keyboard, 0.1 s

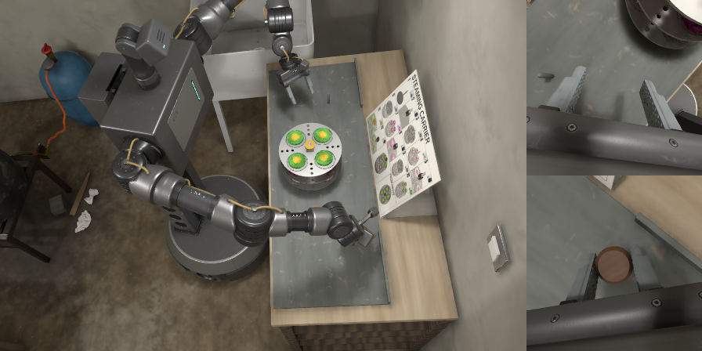R 131 1450 551, 27 91 32, 77 0 -64, 39. L -41 1345 1054, 26 87 -43, -86 0 -52, 68. Camera 1506, -12 87 47, 99 14 0

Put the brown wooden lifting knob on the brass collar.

R> a7 r17 w15 q5 x6
